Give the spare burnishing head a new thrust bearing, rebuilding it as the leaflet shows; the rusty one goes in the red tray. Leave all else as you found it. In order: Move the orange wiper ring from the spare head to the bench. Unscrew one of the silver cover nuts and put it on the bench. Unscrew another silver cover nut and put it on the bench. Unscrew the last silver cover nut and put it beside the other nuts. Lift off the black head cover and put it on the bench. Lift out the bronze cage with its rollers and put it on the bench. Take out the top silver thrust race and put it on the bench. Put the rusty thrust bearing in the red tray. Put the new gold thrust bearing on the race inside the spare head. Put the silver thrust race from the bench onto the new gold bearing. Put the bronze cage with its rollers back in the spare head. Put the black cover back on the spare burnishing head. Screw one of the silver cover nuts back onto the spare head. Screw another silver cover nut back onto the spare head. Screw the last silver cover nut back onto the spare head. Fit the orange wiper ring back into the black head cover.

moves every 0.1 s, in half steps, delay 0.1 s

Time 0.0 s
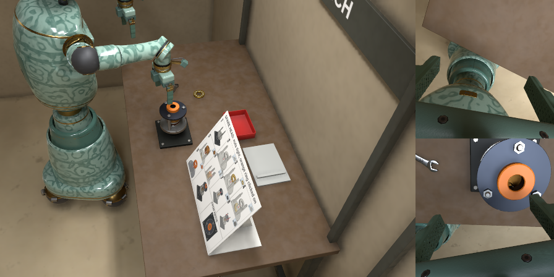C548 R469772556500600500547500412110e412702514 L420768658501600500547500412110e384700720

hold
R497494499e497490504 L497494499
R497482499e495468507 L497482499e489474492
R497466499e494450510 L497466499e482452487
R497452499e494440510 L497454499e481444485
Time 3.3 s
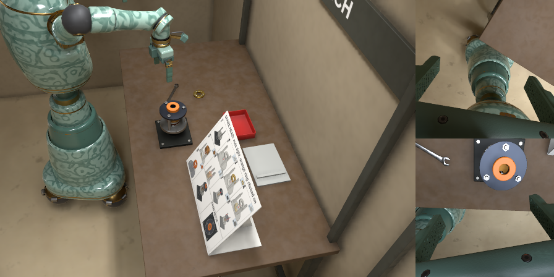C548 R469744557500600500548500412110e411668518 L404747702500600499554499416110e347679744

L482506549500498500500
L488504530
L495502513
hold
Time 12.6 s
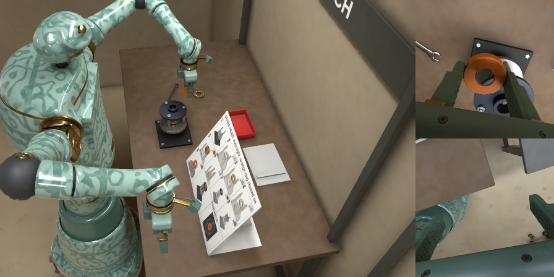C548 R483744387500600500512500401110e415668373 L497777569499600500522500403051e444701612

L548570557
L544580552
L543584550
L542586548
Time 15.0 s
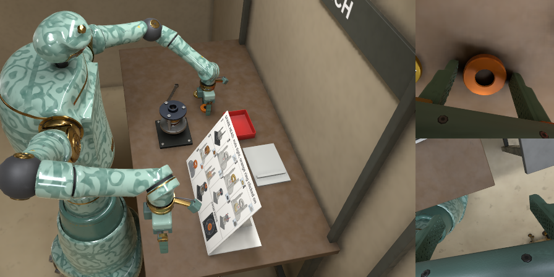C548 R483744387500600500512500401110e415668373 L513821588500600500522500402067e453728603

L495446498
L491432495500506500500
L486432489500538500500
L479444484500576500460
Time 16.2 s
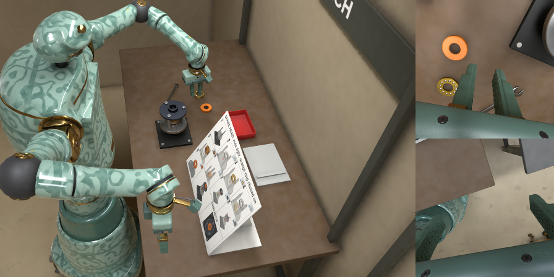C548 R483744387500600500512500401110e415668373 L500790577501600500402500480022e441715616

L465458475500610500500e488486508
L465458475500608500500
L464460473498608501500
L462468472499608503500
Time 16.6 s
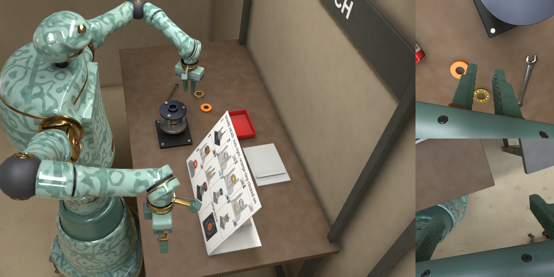C548 R483744387500600500512500401110e415667373 L492780572501600500419501558022e438713619

L460476469501608502500
L456482466500608500500
L454490465498608501500
L452496466498610501500
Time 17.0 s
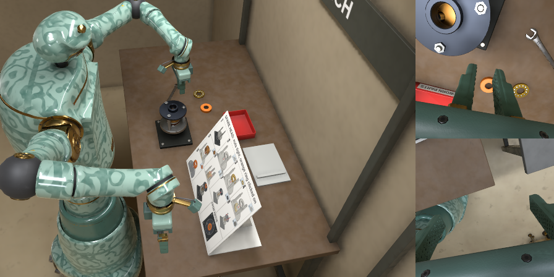C548 R483744387500600500512500401110e415667373 L483775565501600500486500599022e437715620

L453500463500610500500e504510498
L455504464500604500500e505508497
L463514471501580502500
L473522482499554503500
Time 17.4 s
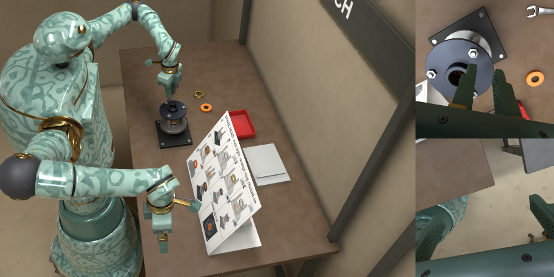C548 R483744387500600500512500401110e415668373 L474776557501600500560499580022e437717619

L485530492498528501500
L494530496
L499526498
L502520499
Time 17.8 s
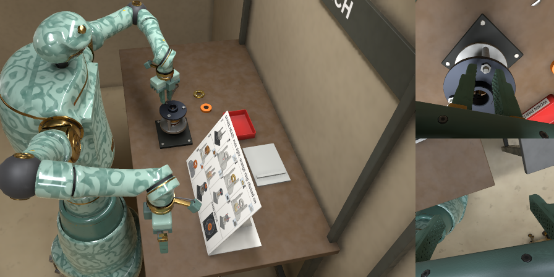C548 R483744387500600500512500401110e415668373 L471782555500600500574500568022e437722619

L500512500
hold
hold
hold
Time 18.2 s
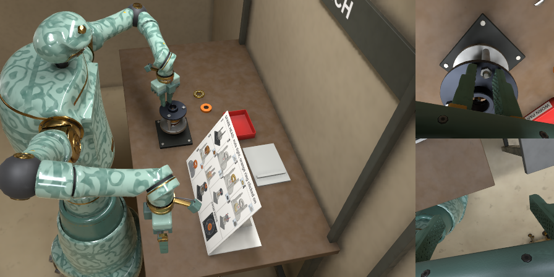C548 R483744387500600500512500401110e415668373 L471784555500600500573500568022e437723619

L500500500500500500489
hold
hold
hold
L497498499500488500494
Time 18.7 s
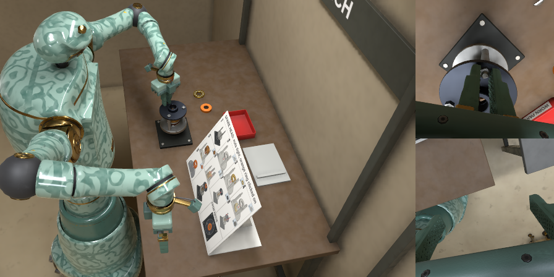C548 R483744387500600500512500401110e415668373 L472785555500600500573500568013e437723619

L497500499500468500494
L496500500500452500494
L496500500500446500500
L496500500500432500500
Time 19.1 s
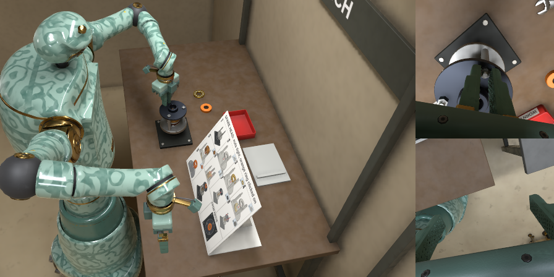C548 R483744387500600500512500401110e415668373 L472785556501600500554500584012e437722619

L496500500501412502500
L496500500501396502500
L496500500501390502500
L495500498500390500500
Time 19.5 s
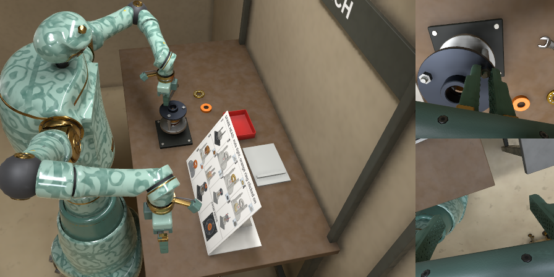C548 R483744387500600500512500401110e415668373 L472784556501600500490500600012e438719619

L495500498500390500500
L496500497501390502500
L496500497499390503500
L496500497498390501500
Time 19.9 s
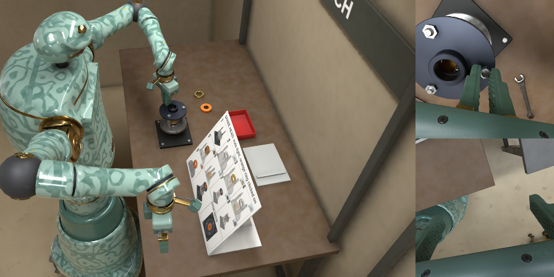C548 R483744387500600500512500401110e415668373 L472784556501600501421500561012e438716619

L496500497500392500500
L498500496500392500500
L498500496498390501500
L498500496498390501500e505478493
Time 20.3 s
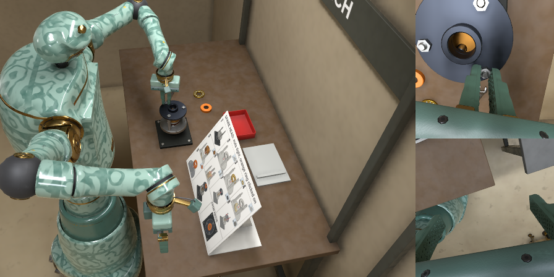C548 R483744387500600500512500401110e415668373 L471784556501600501401501485012e439713618

L500500496500390500500
L500500496500390500500
L500500496500390500500
L501500497500390500500
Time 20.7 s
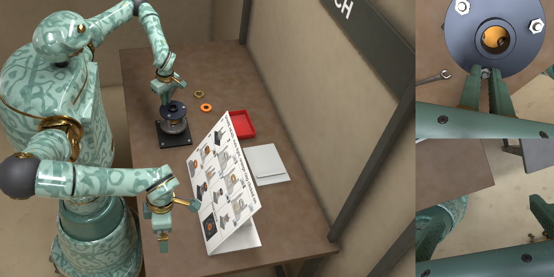C548 R483744387500600500512500401110e415668373 L471784556500600501443501418012e440709617

L501500497499390498500
L503500496499390498500
L504500498499390498500
L502500499500390500500
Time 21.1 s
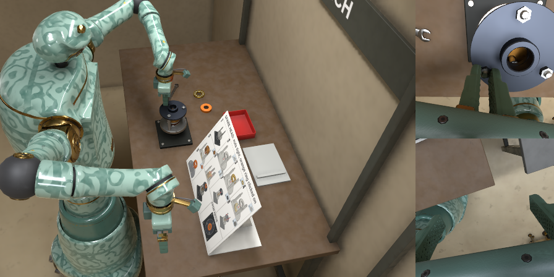C548 R483744387500600500512500401110e415668373 L471784556500600500520500402012e440705616

L502500499500390500500
L502500499500414500500
L502500499502458499500
L503500501502488499500
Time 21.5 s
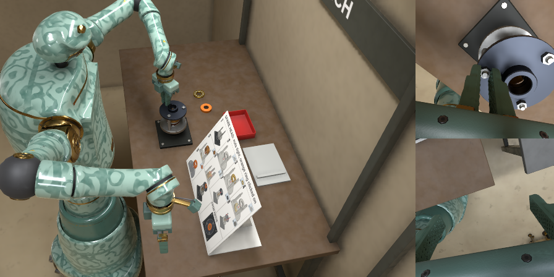C548 R483744387500600500512500401110e415668373 L471784555500600500577500436012e441703615

hold
hold
L503500501499500498515
L503500501499500498508
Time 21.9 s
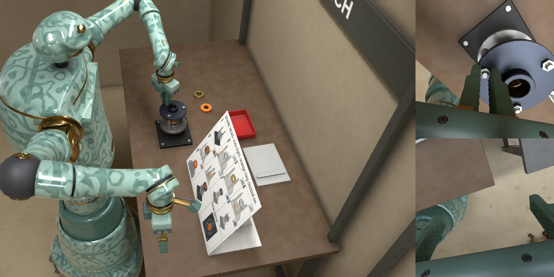C548 R483744387500600500512500401110e415668373 L471784555500600500579500438018e441703615

L500500500
hold
L499500498500528500500
L500498500500574500500
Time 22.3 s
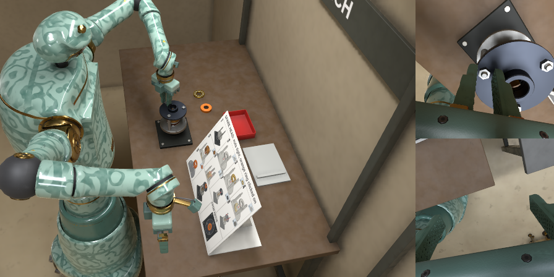C548 R483744387500600500512500401110e415668373 L471784555500600500577500436020e441703615

L498498501500604500500
L498500501500614500500
L500500500500618500500
L500500500500618500500
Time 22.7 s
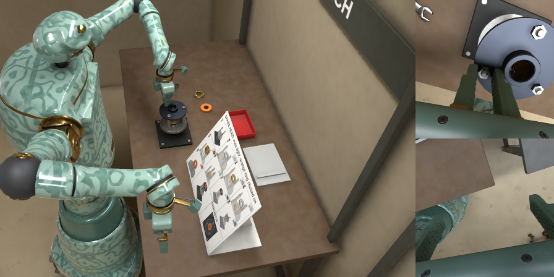C548 R483744387500600500512500401110e415668373 L471784555500600500512500401020e440707617

L500500500500616500500
L498500501500616500500
L498500501500618500500
L500500500500618500500
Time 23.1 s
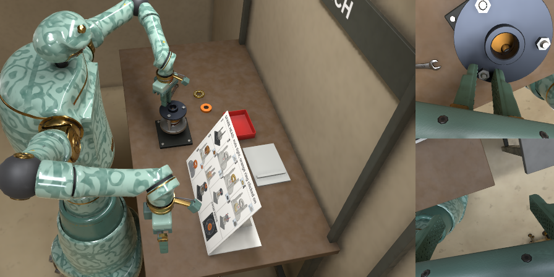C548 R483744387500600500512500401110e415668373 L471784555500600500431500427020e439711618

L500500500500616500500
L498500501500616500500
L498498501500616500500
L500498500500616500500
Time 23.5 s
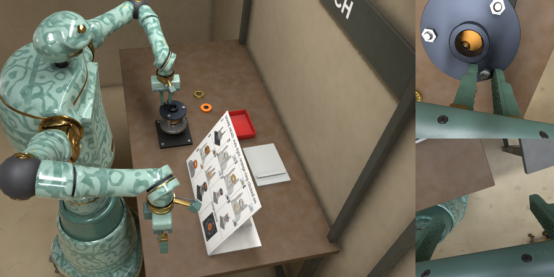C548 R483744387500600500512500401110e415668373 L471784556500600500400500506020e439715618

L500500500500618500500
L500500500500618500500
L498500501500616500500e498510501
L498500501498616501500
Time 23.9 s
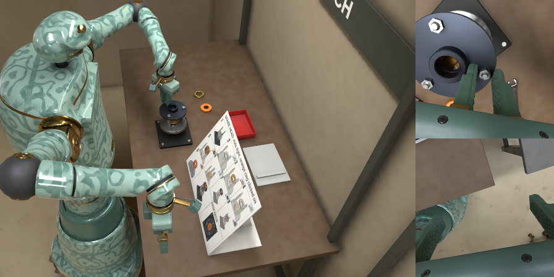C548 R483744387500600500512500401110e415668373 L471784556500600500441500580020e438718619

L500500500498616501500
L500498500499616498500
L499498498499618498500
L497500499500618500500
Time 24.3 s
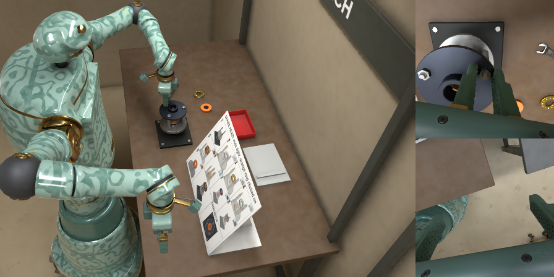C548 R483744387500600500512500401110e415668373 L471784556500600500523500597020e437721619

L500500500500616500500
L500500500498616501500
L498500501498590501489
L498500501500544500500
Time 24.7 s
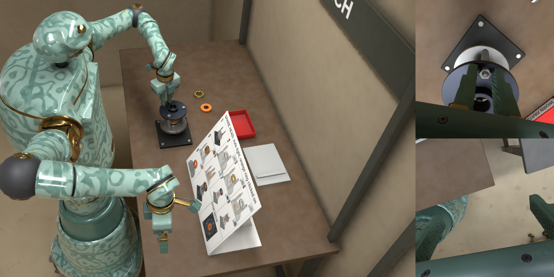C548 R483744387500600500512500401110e415668373 L471784556500600500588500547017e437725619

L497500499500512500500
hold
L497500499500474500500
L497500499500426500500
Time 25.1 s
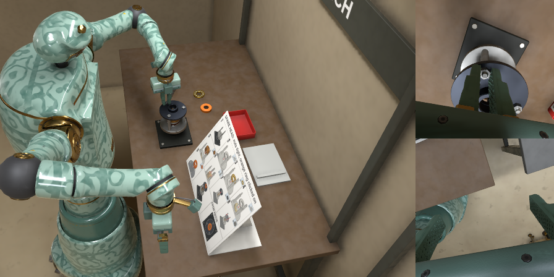C548 R483744387500600500512500401110e415668373 L471784556500600500592500538012e437725619

L497500499500394500500e504478500
L497500499500384500500
L497500499500382500500
L497500499500382500500
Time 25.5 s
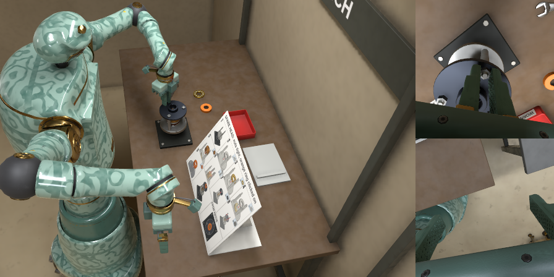C548 R483744387500600500512500401110e415668373 L471784556501600500541500591012e437721619

L497500499500382500500
L497500499501382502500
L497500499501382502500
L497500499500382500500
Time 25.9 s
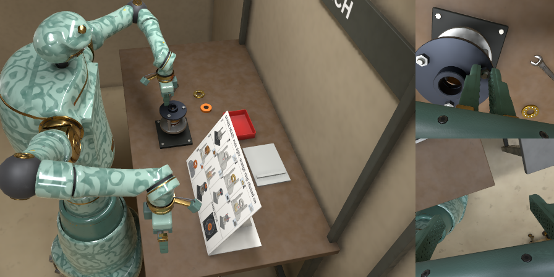C548 R483744387500600500512500401110e415668373 L471784556500600500457500590012e438717619

L497500499500382500500
L499500498500382500500
L499500498500382500500
L499500498500384500500
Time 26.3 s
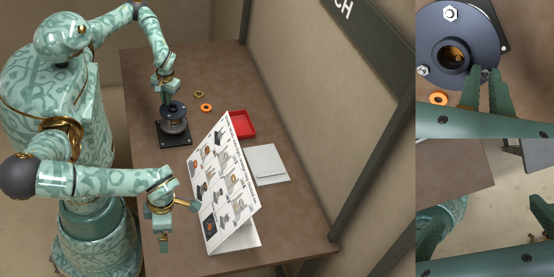C548 R483744387500600500512500401110e415668373 L471784556501600500403501525012e439714618

L499500498500384500500
L499500498500382500500
L499500498500382500500
L499500498500384500500e504476496
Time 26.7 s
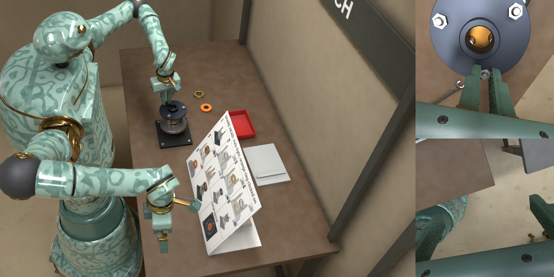C548 R483744387500600500512500401110e415668373 L471784556500600501419501441012e439711618

L499500498500384500500
L499500498500384500500
L499500498500384500500
L499500498500384500500
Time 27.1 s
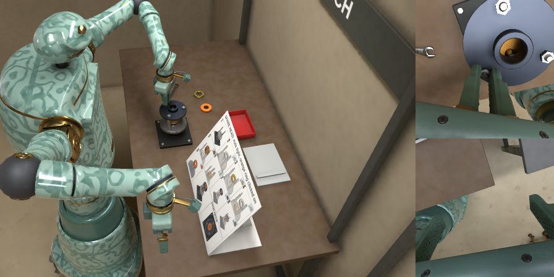C548 R483744387500600500512500401110e415668373 L471784556500600501492501400012e440706616

L499498498500382500500
L499498498500384500500
L499498498500410500500
L499500498499456498500
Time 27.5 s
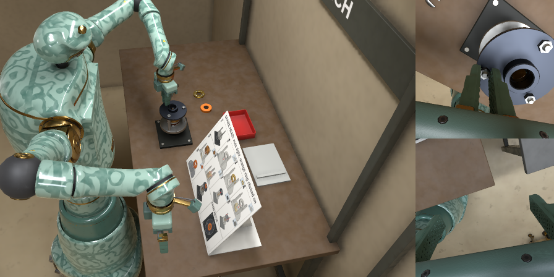C548 R483744387500600500512500401110e415668373 L471784556500600500569500428012e441703615

hold
L499500498500500500500
hold
L499500498500500500500
hold
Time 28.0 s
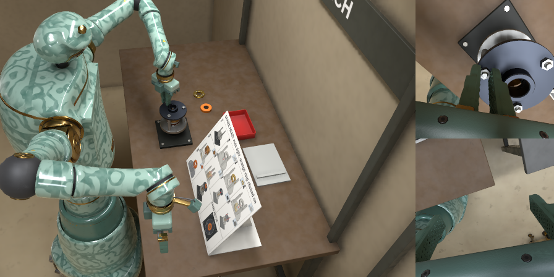C548 R483744387500600500512500401110e415668373 L471784556500600500577500437012e441702615

hold
L499500498500502500514
L499500498500502500508
hold
hold
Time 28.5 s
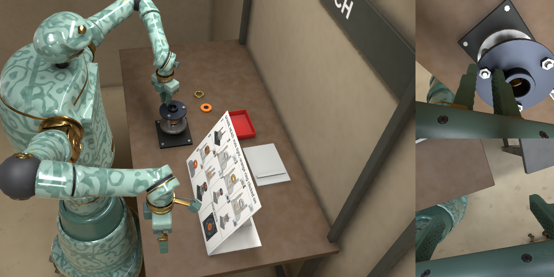C548 R483744387500600500512500401110e415668373 L471784555500600500577500436020e441702615

L501498502500526500500
L498498501498572501500
L498500501498606501500
L498500501500616500500
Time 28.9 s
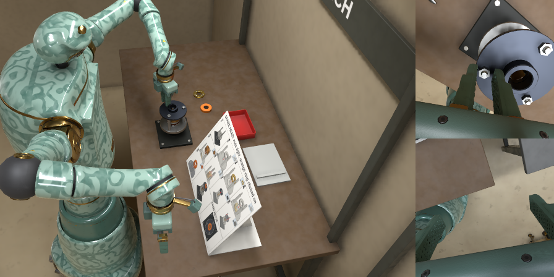C548 R483744387500600500512500401110e415668373 L471784555500600500541500409020e440705616

L500500500500616500500
L500498500500616500500
L500500500500618500500
L500500500500618500500
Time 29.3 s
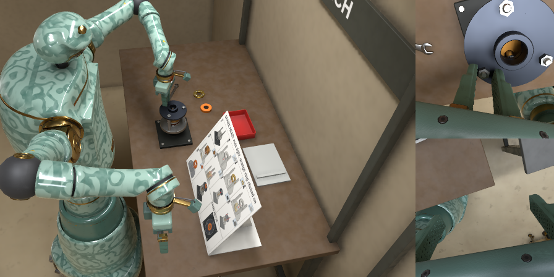C548 R483744387500600500512500401110e415668373 L471784555500600500456500410020e440709617

L500500500500616500500
L498500501500616500500
L498500501498616501500
L500498500498616501500
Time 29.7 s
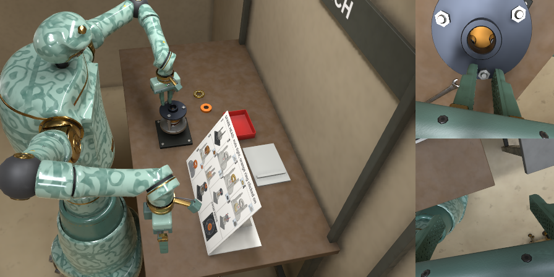C548 R483744387500600500512500401110e415668373 L471784555500600500403500475020e439713618

L500500500500618500500
L500500500499618498500e498508501
L500500500499616498500
L498498501500616500500
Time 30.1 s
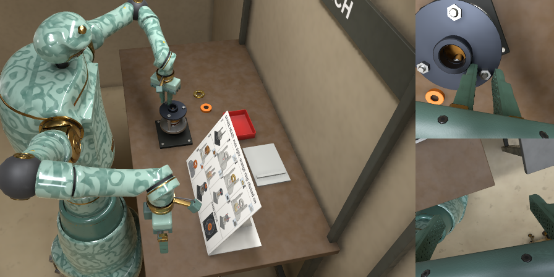C548 R483744387500600500512500401110e415668373 L471784556500600500419500559020e438715618

L498500501500618500500
L500500500500616500500
L500500500500616500500
L499498498498616501500
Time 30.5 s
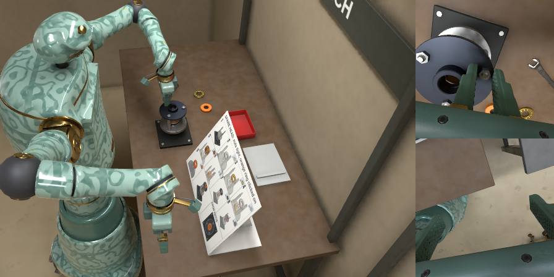C548 R483744387500600500512500401110e415668373 L471784556500600501493499600020e438719619

L498500501498618501500
L498500501499618498500
L500500500499616498500
L500500500500616500500
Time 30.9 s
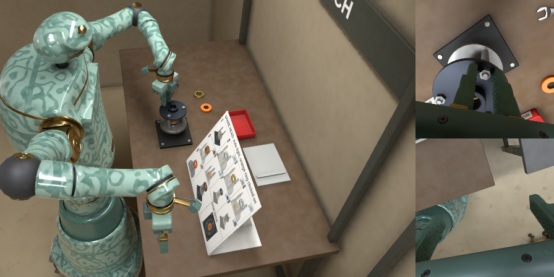C548 R483744387500600500512500401110e415668373 L471784556500600500572500569020e437723619

L500500500500590500489
L500498500500544500500
hold
hold
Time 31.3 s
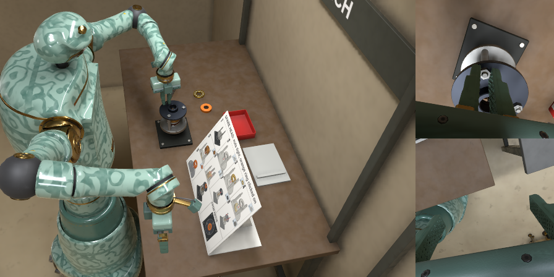C548 R483744387500600500512500401110e415668373 L471784556500600500594500535012e437725619

L497498499500474500496
L497498499500428500500
L497498499500396500500
L497498499500384500500
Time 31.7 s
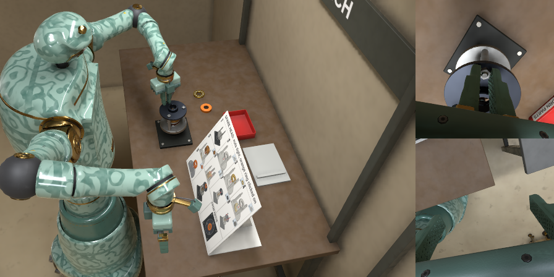C548 R483744387500600500512500401110e415668373 L471784556500600500569500572012e437723619

L497498499500382500500e504476498
L497498499500382500500
L497498499500382500500
L497498499500384500500
